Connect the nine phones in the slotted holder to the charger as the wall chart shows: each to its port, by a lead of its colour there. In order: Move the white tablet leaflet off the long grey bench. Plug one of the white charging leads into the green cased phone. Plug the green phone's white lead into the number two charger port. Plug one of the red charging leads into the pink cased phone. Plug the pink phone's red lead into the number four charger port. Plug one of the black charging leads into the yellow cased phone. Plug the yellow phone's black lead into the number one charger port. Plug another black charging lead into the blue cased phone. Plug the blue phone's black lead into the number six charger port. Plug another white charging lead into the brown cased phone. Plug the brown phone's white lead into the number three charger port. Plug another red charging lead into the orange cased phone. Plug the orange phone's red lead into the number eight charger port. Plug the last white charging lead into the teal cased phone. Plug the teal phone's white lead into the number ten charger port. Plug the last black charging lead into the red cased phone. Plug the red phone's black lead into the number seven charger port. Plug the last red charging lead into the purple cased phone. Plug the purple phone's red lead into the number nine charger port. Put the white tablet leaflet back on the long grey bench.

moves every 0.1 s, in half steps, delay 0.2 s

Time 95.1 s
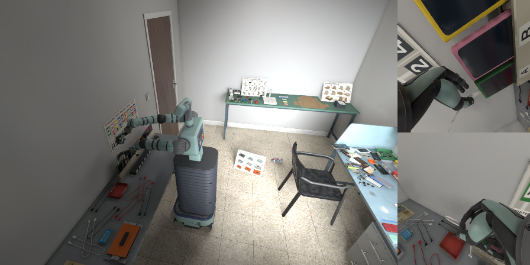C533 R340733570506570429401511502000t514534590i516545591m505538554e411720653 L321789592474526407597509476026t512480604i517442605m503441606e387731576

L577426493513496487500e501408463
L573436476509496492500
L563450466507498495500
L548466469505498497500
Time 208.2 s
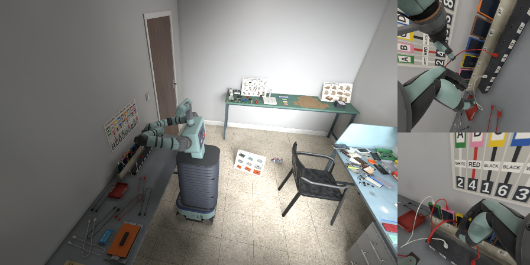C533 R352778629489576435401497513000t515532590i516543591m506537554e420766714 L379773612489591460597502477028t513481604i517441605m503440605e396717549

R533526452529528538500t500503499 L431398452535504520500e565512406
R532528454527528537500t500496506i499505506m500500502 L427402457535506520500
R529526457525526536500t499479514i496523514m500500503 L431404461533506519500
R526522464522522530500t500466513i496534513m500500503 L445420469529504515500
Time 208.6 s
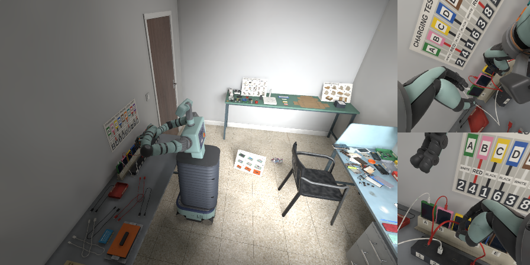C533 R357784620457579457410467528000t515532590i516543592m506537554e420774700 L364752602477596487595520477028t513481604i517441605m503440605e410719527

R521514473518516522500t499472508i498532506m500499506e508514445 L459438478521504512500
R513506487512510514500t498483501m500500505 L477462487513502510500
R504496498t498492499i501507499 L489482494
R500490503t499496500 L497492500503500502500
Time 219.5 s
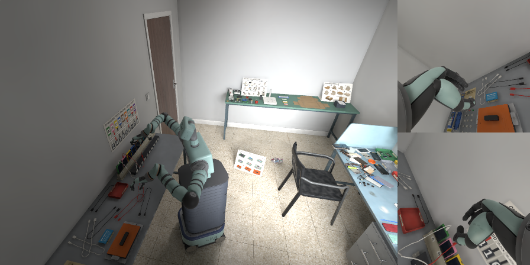C533 R364745583467594490410466473007t515525590i515554592m506536562e416726666 L398745468467594490590535527028t513481604i517441605m503440605e488721428

Re471576479
Re470580471
Re472580465
Re479558468
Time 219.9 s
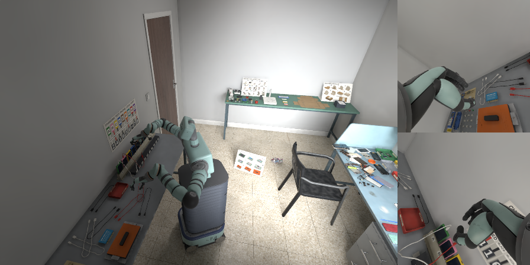C533 R364745583467594490410466473007t515525590i515554592m506536562e412737663 L398745468467594490590535527028t513481604i517441605m503440605e488721428

hold
hold
hold
hold
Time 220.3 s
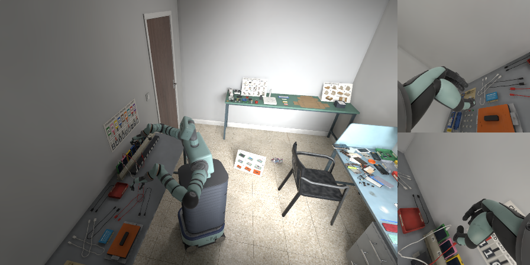C533 R364745583467594490410466473007t515525590i515554592m506536562e408749658 L398745468467594490590535527028t513481604i517441605m503440605e488721428

R505504494502490501500
R508514486504478501500
R510524477507466501500
R514532470507454501500
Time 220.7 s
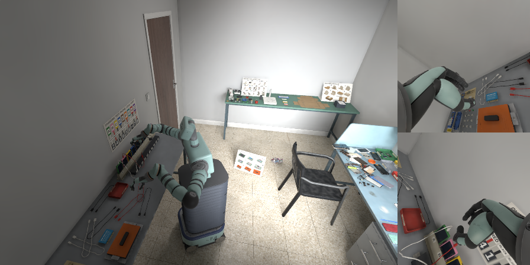C533 R365747581468594489413466465007t515525590i515554592m506536562e408751658 L398745468467594490590535527028t513481604i517441605m503440605e488721428

R516538464508446499500e504562485
R517540462510442500500e503562477
R515542461510440500500e501554476
R515542461510440500500e500546472
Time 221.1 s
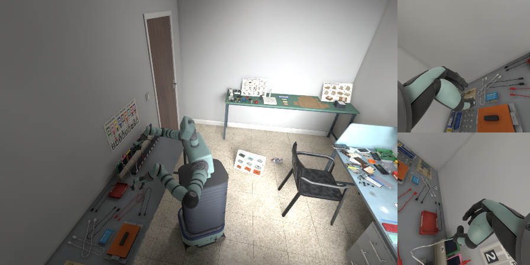C533 R368754575473595485429469436007t515525590i515554592m506536562e409760656 L398745468467594490590535527028t513481604i517441605m503440605e488721428

R517542460510440500500e495538468
R517540460510440503500e491530463
R518540461510440503500e490526458
R518542461510440500500e486520453
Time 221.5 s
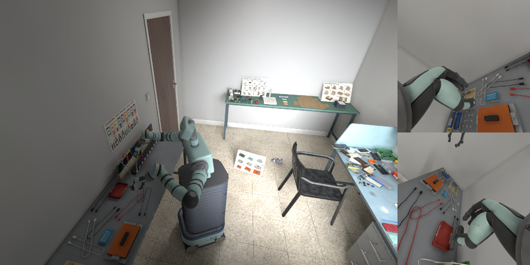C533 R371765564481596481471476407007t515525590i515554592m506536562e408772648 L398745468467594490590535527028t513481604i517441605m503440605e488721428

R515542461510440500500e483514451
R515542461512440502500e481508447
R514544463512440502500
R514546463510440500500
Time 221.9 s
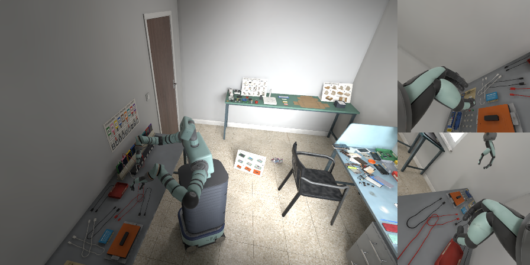C533 R375776555489598483517485403007t515525590i515554592m506536562e405775638 L398745468467594490590535527028t513481604i517441605m503440605e488721428

R514550463510440500500
R514556460510442503500
R516574454510442503500
R515590448512440502500e501512406
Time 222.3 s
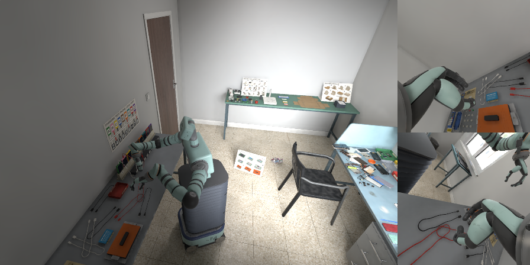C533 R378788547496599487559492420007t515525590i515554592m506536562e401775624 L398745468467594490590535527028t513481604i517441605m503440605e488721428

R514598450512440502500e507512398
R512600453510442503500e512506395
R511594457510446503500
R511582463508452503500
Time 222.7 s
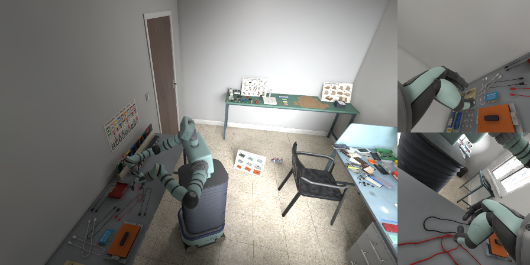C533 R380810536501600494589497455007t515525590i515554592m506536562e402777603 L398745468467594490590535527028t513481604i517441605m503440605e488721428

R508560473506464505500
R507538485505478504500
R505518494503490502500
hold
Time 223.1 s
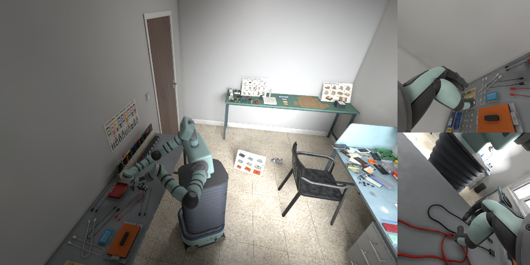C533 R382825529501600500598499482007t515525590i515554592m506536562e406774584 L398745468467594490590535527028t513481604i517441605m503440605e488721428

hold
R502496504499500502500
R502496504
R502498504t500502500i500497500
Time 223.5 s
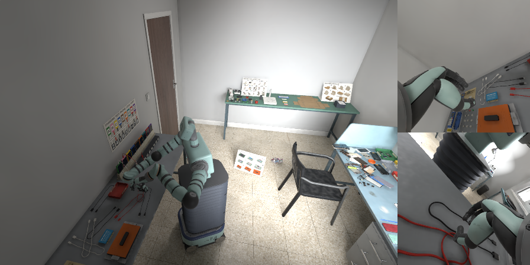C533 R382826529500600500599500483007t515525590i515554592m506536562e406774583 L398745468467594490590535527028t513481604i517441605m503440605e488721428

R504514514i500498499
R507530526500502500500t500504499i500497499m500500498
R506532528t500499500i500499500m500500501
R505530522t500500499i500498500m500501500
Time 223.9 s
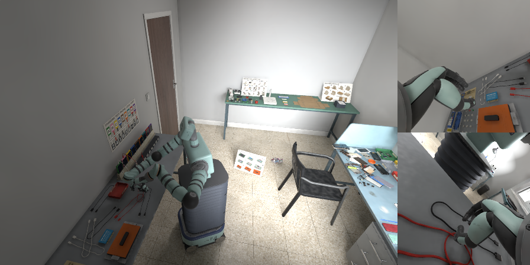C533 R382830531500600500599500483004t515527590i515552591m506536561e407777585 L399745468467594490590535527028t513481604i517441605m503440605e488721428

R506526512t500499501i500500501m500501501
R503522505t500501500i500499500
R503512502t500503499i500497499m500500498
Rt500501500i500501500m500500501
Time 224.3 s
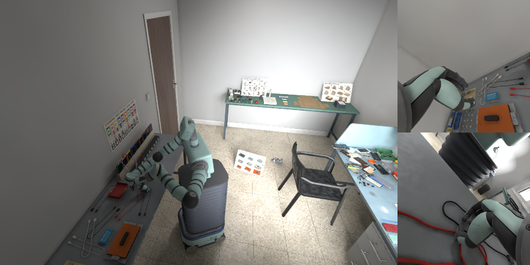C533 R383836534500600500598500482004t515527590i515551592m506537562e408780586 L398745468467594490590535527028t513481604i517441605m503440605e488721428

Ri500501501
Rt500500501
Rt500502501i500498501
R502498504t500504500i500496500
Rt500505500i501495500
Ri501495500
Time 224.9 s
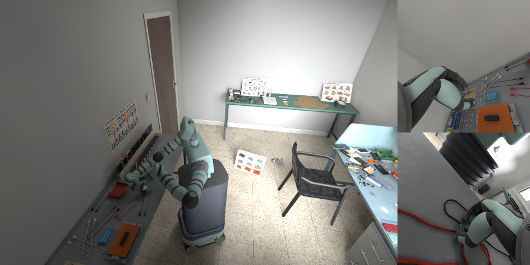C533 R383837534500600500598500482002t515528591i515550592m506537563e408780586 L399745468467594490590535527028t513481604i517441605m503440605e488721428

Rt500504500i501496500
R503500502i500496500
R503504502t500504500i500496500
Rt500504500i500496499
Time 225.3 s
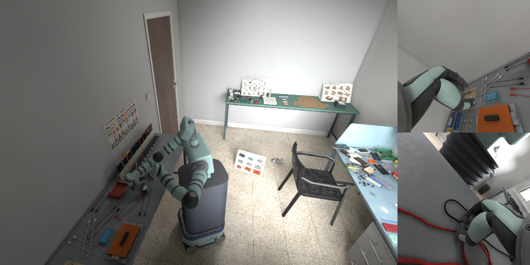C533 R383837534500600500598500482000t515532591i516544592m506537563e408780586 L398745468467594490590535527028t513481604i517441605m503440605e488721428

R503506502t500501499i500499499
Rt501504498i501496498m500500497
Ri501496498
hold
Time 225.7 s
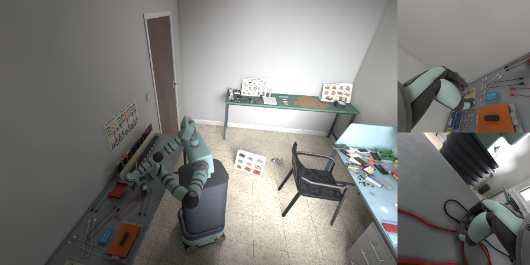C533 R383837534500600500598500482000t515532590i516543591m506537562e408779585 L399745468467594490590535527028t513481604i517441605m503440605e488721428

R502506504m500500497
hold
hold
Rm500500497
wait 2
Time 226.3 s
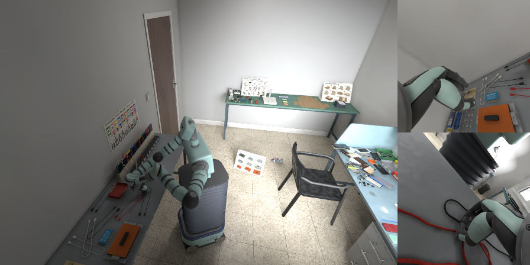C533 R383837534500600500598500482000t515532590i516543591m506537557e408779585 L399745468467594490590535527028t513481604i517441605m503440605e488721428

R500492503
R500486503
R499478502498504499500m500500499
R497468500498510496500
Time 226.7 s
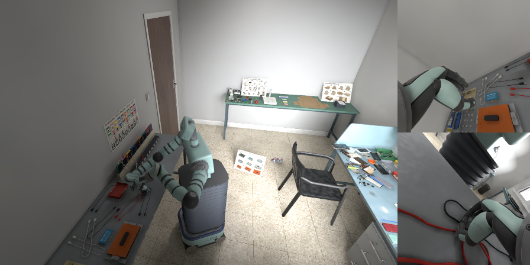C533 R382836534500600500598500482000t515532591i516543592m506537555e408779586 L398745468467594490590535527028t513481604i517441605m503440605e488721428

R491450495498520493500
R485434490496530489500
R480424484494534485500
R482422478494536485500
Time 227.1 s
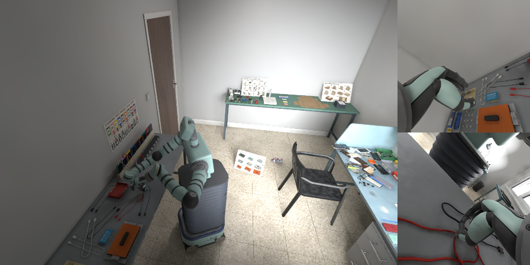C533 R380826532505600498595494468000t515532591i516543592m506537554e405776588 L399745468467594490590535527028t513481604i517441605m503440605e488721428

R488438480495542483500
R492456484493546479500
R494464485492548478500
R494464485492550481500
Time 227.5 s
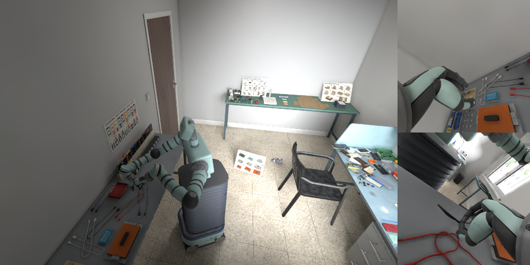C533 R377813527517598490578481441000t515532591i516543592m506537554e403774592 L398745468467594490590535527028t513481604i517441605m503440605e488721428

R497462485492548481500
R497462482493548479500
R497462478493550479500
R497462478492550481500
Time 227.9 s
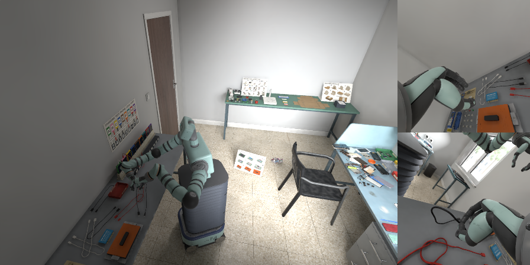C533 R376805522525594478547468418000t515532591i516543592m506537554e403779599 L398745468467594490590535527028t513481604i517441605m503440605e488721428

R499462479491548480500
R499462479491548480500
R499464476492550481500
R500464474493550479500t500505497
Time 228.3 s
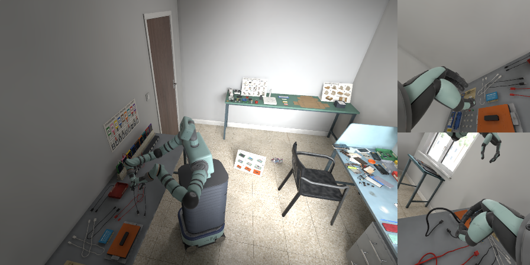C533 R375796516528588463508459409000t515532591i516543592m506537554e406784605 L398745468467594490590535527028t513481604i517441605m503440605e488721428

R500462472493550479500
R501462470492548481500
R501460467492548481500
R499460466492550481500
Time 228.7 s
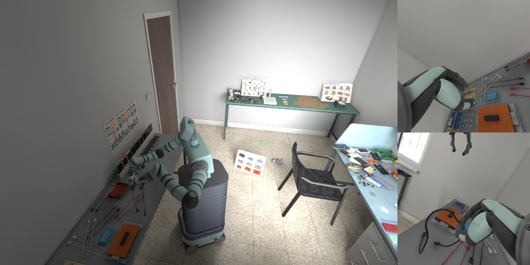C533 R374788509524582448468457416000t515532591i516543592m506537554e408788608 L398745468467594490590535527028t513481604i517441605m503440605e488721428

R501460463492550481500
R501460463493548479500e520514452
R501460463495550481500e520510442
R503462461495550481500e510494446
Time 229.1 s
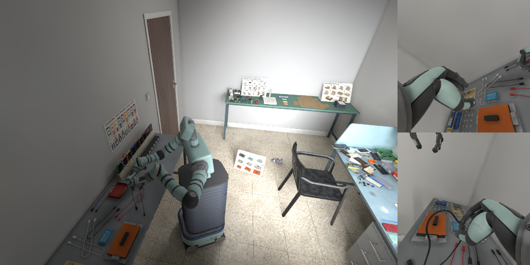C533 R373781501516577438437459434000t515532591i516543592m506537554e409789605 L398745468467594490590535527028t513481604i517441605m503440605e488721428

R503462461495550481500e501482447
R501460463494550482500e498472445
R502456468495544483500e493462448
R501450476497536488500e484450456
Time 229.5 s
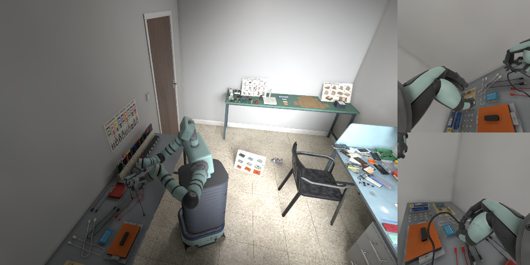C533 R373771491501571430410470469000t515532591i516543592m506537554e411787590 L398745468467594490590535527028t513481604i517441605m503440605e488721428

R501440486498522493500e471438475
R501430496e462428493
R502422501e459420500
R502418504e463418501
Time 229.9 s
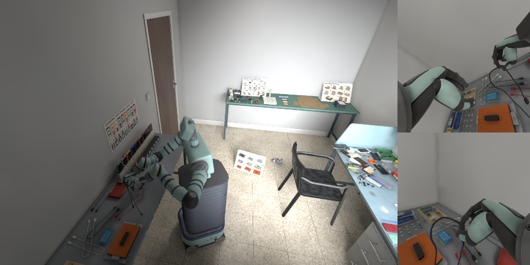C533 R372759486493570429404476486000t515532591i516543592m506537554e406774584 L398745468467594490590535527028t513481604i517441605m503440605e488721428

R501412506e475426493
R500408503e487434484
R503408502
R503408502
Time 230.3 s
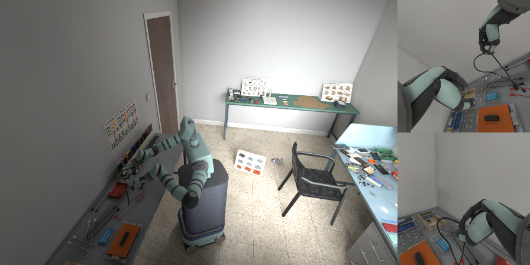C533 R372740487493570429404476486000t515532591i516543592m506537554e400758583 L398745468467594490590535527028t513481604i517441605m503440605e488721428

R503408502
R502414504
R502428504
R502448504
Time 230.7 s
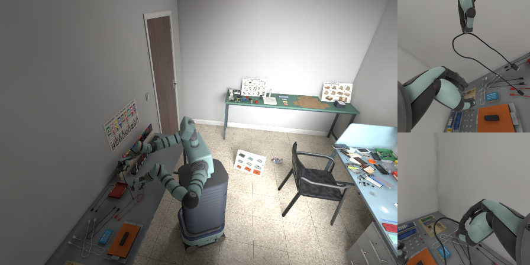C533 R372721486493570429404476485000t515532591i516543592m506537554e400744579 L398745468467594490590535527028t513481604i517441605m503440605e488721428

R502472504
hold
hold
hold
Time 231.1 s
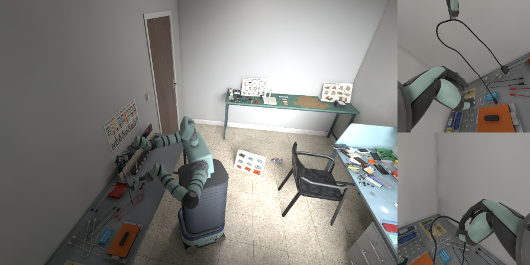C533 R372714486493570429404476485000t515532591i516543592m506537554e400739577 L398745468467594490590535527028t513481604i517441605m503440605e488721428

R502496504
hold
R502496507
hold
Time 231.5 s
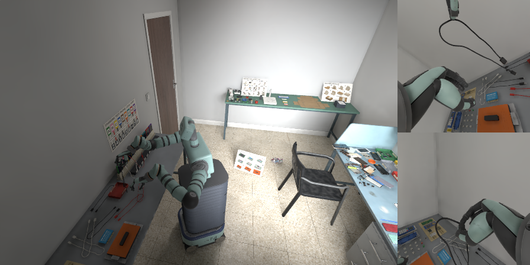C533 R372714487493570429404476485000t515532591i516543592m506537554e400739577 L398745468467594490590535527028t513481604i517441605m503440605e488721428

hold
hold
hold
hold
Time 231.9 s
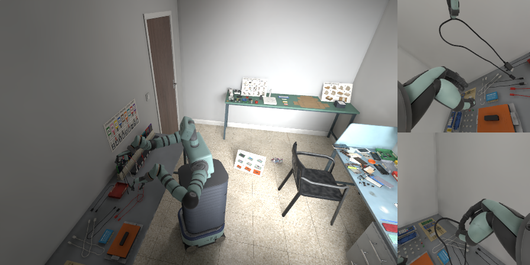C533 R372714487493570429404476486000t515532591i516543592m506537554e400739577 L398745468467594490590535527028t513481604i517441605m503440605e488721428

hold
hold
hold
hold
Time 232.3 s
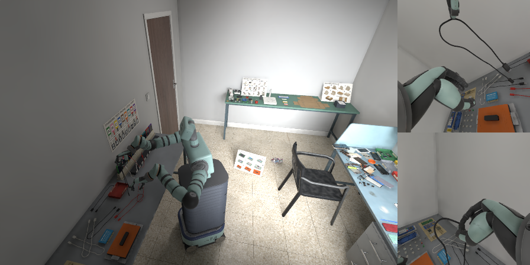C533 R372714487493570429404476485000t515532591i516543592m506537554e400739577 L398745468467594490590535527028t513481604i517441605m503440605e488721428

hold
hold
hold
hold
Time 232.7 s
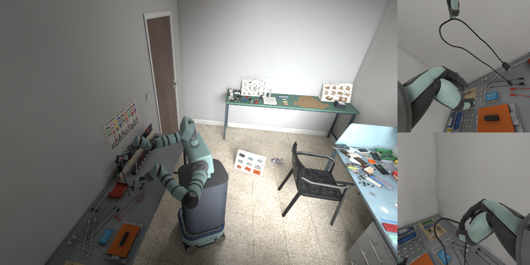C533 R372714487493570429404476485000t515532591i516543592m506537554e400739577 L398745468467594490590535527028t513481604i517441605m503440605e488721428

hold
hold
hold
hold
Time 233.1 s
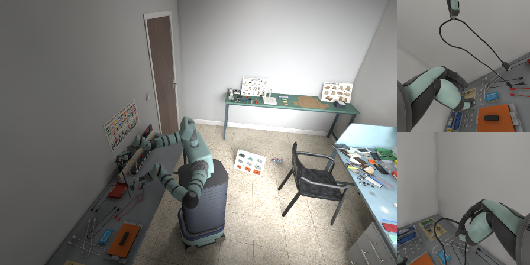C533 R372714487493570429404476485000t515532591i516543592m506537554e400739577 L398745468467594490590535527028t513481604i517441605m503440605e488721428

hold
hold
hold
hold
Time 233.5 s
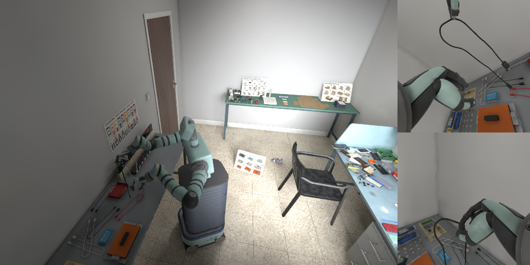C533 R372714487493570429404476485000t515532591i516543592m506537554e400739577 L398745468467594490590535527028t513481604i517441605m503440605e488721428

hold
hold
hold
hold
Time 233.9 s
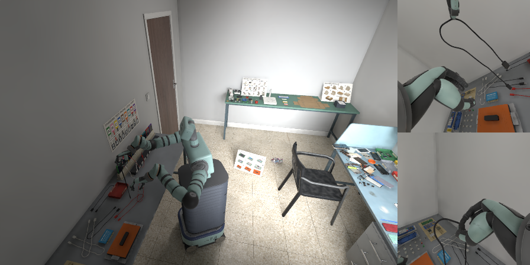C533 R372714487493570429404476485000t515532591i516543592m506537554e400739577 L398745468467594490590535527028t513481604i517441605m503440605e488721428

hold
R500492503
R500476503
R500458503
R497452500
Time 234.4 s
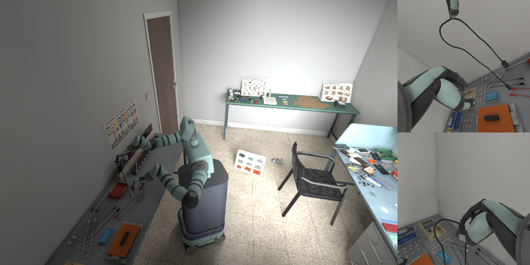C533 R372712487493570429404476485000t515532591i516543592m506537554e400738577 L398745468467594490590535527028t513481604i517441605m503440605e488721428

R496456499
R492472497
R488488496
R484496495e500484503
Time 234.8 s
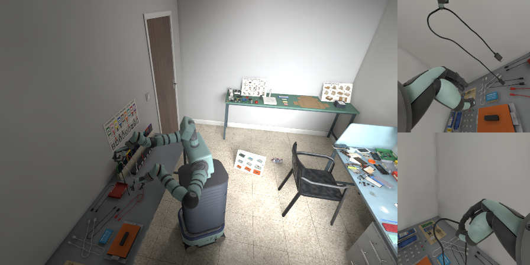C533 R371704486493570429404476485000t515532591i516543592m506537554e402731575 L399745468467594490590535527028t513481604i517441605m503440605e488721428

R482498493e499478504
R479496491e504480498
R477496490e507482495
R476496489
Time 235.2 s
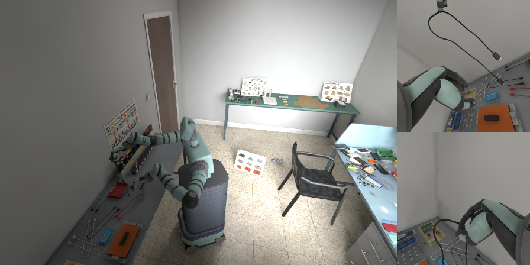C533 R366704483493570429404476485000t515532591i516543592m506537554e403726575 L398745468467594490590535527028t513481604i517441605m503440605e488721428

R473496489
R474498487
R477496490
R479496491
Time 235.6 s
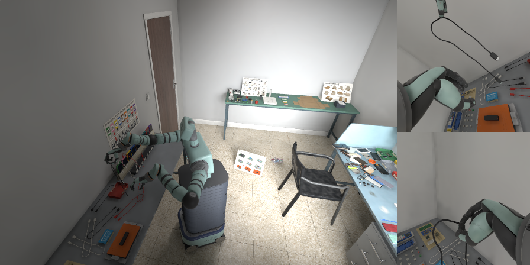C533 R360704480493570429404476485000t515532591i516543592m506537554e405723572 L398745468467594490590535527028t513481604i517441605m503440605e488721428

R482496493
R485498496
R487496497
R490498497
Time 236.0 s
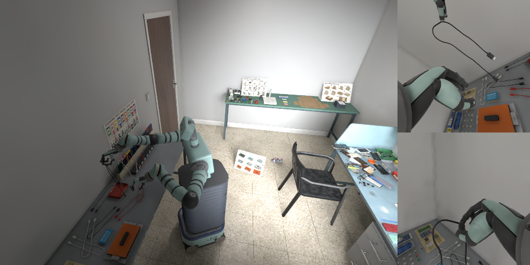C533 R355704477493570429404476485000t515532591i516543592m506537554e408719569 L398745468467594490590535527028t513481604i517441605m503440605e488721428

R494496498
R497496500
R500498503
hold
